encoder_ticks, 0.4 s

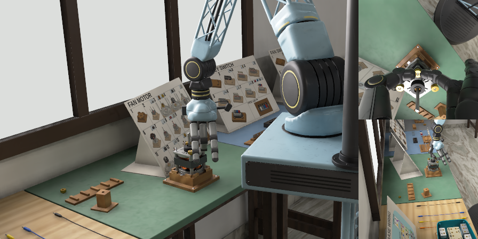R joints 49 35 18 126 -27 23 -127, 488 -289 918, 0 0 -100, -46 89 0, 8, tips 0 -18 155, 30 115 165, 0 14 158, -30 115 165. Torso joints 581. Base. Camera -184 1257 1524, 42 -86 -29, -90 -42 -6
2611,2448,2253,3478,1741,2306,608,8,0,-18,155,30,115,165,0,14,158,-30,115,165,581,0,0,2048

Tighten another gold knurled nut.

2611,2447,2253,3478,1740,2305,608,24,0,-25,158,30,124,157,0,23,160,-30,125,157,580,0,0,2048
